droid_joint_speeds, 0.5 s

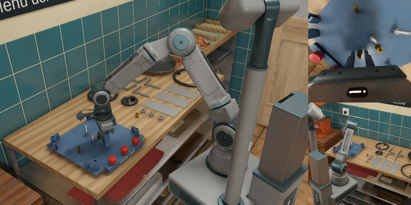R joints -12 32 38 105 -24 52 -12, 433 321 41, 0 0 -100, 96 -29 0, 29. Torso joints 456. Base. Camera -450 825 845, 64 -56 -53, -65 -76 0

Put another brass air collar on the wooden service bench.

[0.00, 0.00, 0.00, 0.00, 0.00, -0.01, 0.00, 0.90, 0.000, 0.000, 0.000, 0.000]
